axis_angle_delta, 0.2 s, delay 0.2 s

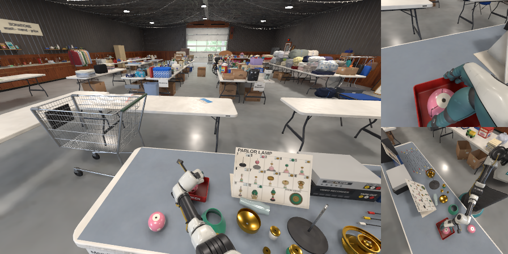R 657 -294 840, 51 14 -85, 26 -97 0, 95, tips 15 -9 124, 21 99 126, 4 104 125, -13 104 122, -28 102 104. Base. Camera 82 -40 1530, 81 -35 -47, -40 -92 0

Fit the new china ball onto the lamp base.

position: -1.7 2.8 1.7; rotation: 0.08 -0.01 1.00 12.2; gripper: 9.5; thumb: 0.0 0.0 0.0; index: 0.0 0.4 -0.1; middle: 0.0 0.0 0.0; ring: 0.0 0.0 0.0; little: 0.0 0.0 0.0
base: 0.0 0.0 0.0
